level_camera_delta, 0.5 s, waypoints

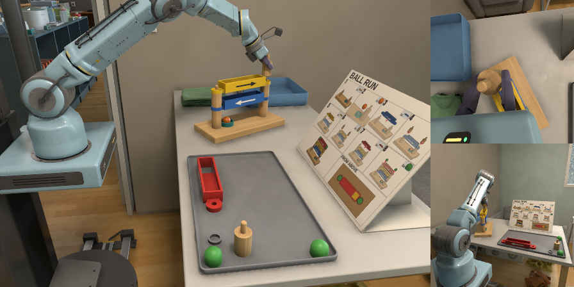R 200 266 1190, 60 78 17, 27 0 -96, 34. Base. Camera 496, 0 44 90, 100 0 0

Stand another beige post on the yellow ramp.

R497512499500500500490 B500500500
